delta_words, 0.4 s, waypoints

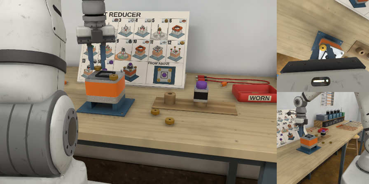R -131 213 810, 0 100 0, 96 0 26, 24. Base. Camera 334, 0 35 94, 100 1 0

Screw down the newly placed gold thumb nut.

R right 0 ccw 2 open 15
